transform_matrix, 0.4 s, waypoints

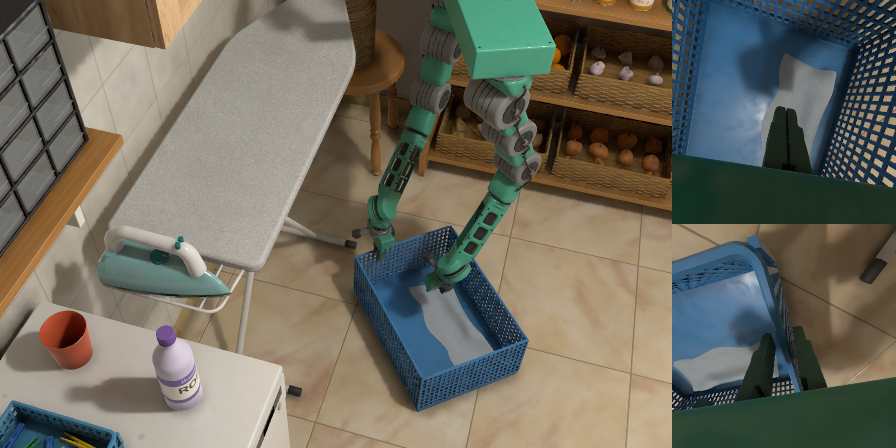R 220 28 167, 0 0 -100, 29 -96 0, 25. L 65 167 155, 12 -38 -92, -96 -29 0, 0. Base. Camera 536 1639 2218, -7 -65 -76, -99 11 0
right matrix: 0.958 0.286 -0.002 0.220 0.286 -0.958 -0.003 0.028 -0.003 0.003 -1.000 0.167; gripper: 0.025
left matrix: 0.266 -0.957 0.116 0.065 -0.880 -0.291 -0.376 0.167 0.394 -0.002 -0.919 0.155; gripper: 0.000
base: 0.000 0.000 0.000

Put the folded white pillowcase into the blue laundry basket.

right matrix: 0.958 0.286 0.001 0.221 0.286 -0.958 -0.001 0.028 0.001 0.002 -1.000 0.160; gripper: 0.000
left matrix: 0.270 -0.955 0.119 0.064 -0.876 -0.295 -0.382 0.167 0.400 -0.001 -0.916 0.154
